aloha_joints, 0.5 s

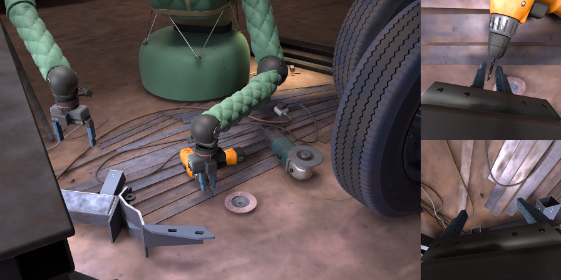R joints 83 24 -109 76 -92 67 -127, 882 -88 168, 0 0 -100, 0 100 0, 110. L joints 31 24 -23 74 31 -95 54, 850 345 48, 0 1 -100, -64 76 0, 22. Torso joints 106. Camera 1886 719 909, -80 -28 -53, -31 95 -3
[0.538, 0.411, -0.406, 1.291, 0.539, -1.665, 0.941, 0.20, 1.441, 0.422, -1.896, 1.320, -1.603, 1.172, -2.217, 1.00, 0.106]

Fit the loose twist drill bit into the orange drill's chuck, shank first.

[0.563, 0.432, -0.405, 1.343, 0.565, -1.731, 0.959, 0.42, 1.440, 0.422, -1.896, 1.320, -1.603, 1.172, -2.216, 1.00, 0.106]
